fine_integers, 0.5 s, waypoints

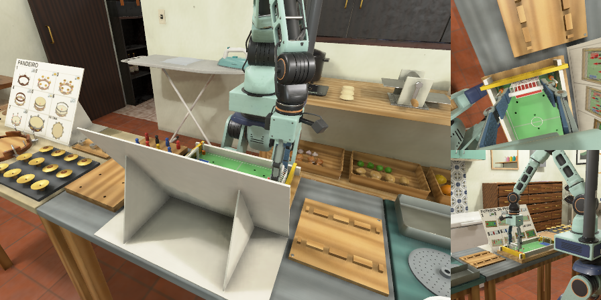R 390 180 898, 0 0 -100, 100 -1 0, 76. Base. Camera 960 274 1296, -79 -36 -50, -42 91 1
39021,18028,89821,-22327,-22077,-73,7559,0,0,0

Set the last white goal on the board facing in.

38955,18067,89662,-22322,-22085,-82,6641,15,36,-1
